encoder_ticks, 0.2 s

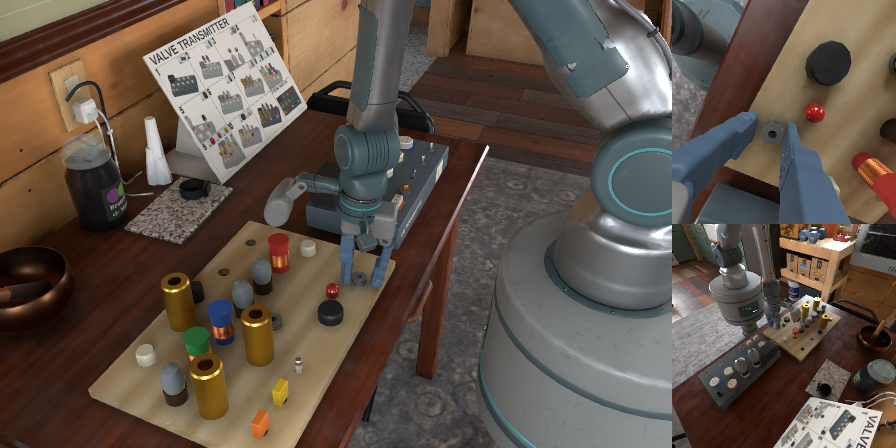R joints -11 38 136 39 2 34, 401 75 32, 7 3 -100, 88 47 8, 33. Torso joints 184. Camera -32 693 696, 48 -64 -59, -80 -60 0
1925,2481,3599,2493,2066,2434,33,184

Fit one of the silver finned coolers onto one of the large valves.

1925,2480,3600,2521,2066,2406,33,184
